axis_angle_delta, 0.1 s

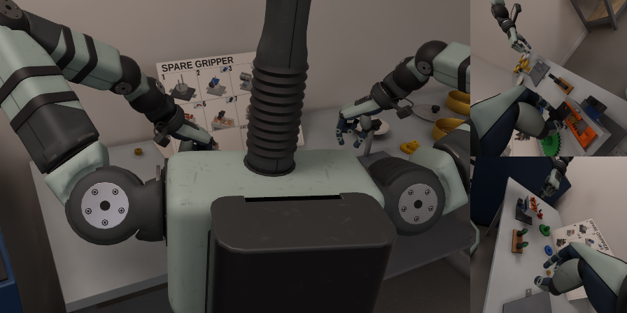R 430 -282 1018, 0 -1 -100, 42 91 -1, 10, tips 12 23 104, 12 56 105, 5 37 62, -8 34 55. L 390 69 984, 2 -1 -100, -29 96 -2, 10, tips 13 -23 104, 13 -52 105, 6 -38 53, -8 -36 47. Base. Camera -471 136 1520, 85 -15 -51, -14 -99 6

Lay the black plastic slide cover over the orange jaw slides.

right position: 0.0 0.0 0.0; thumb: 0.0 0.0 0.0; index: 0.0 0.0 0.0; middle: 0.0 0.0 0.0; ring: 0.0 0.0 0.0
left position: 0.0 -0.3 -1.6; rotation: -0.05 0.02 1.00 3.6; gripper: 0.0; thumb: 0.1 -1.0 -0.3; index: 0.2 1.0 -0.3; middle: 0.0 0.1 0.1; ring: 0.0 0.0 0.0
base: 0.0 0.0 0.0
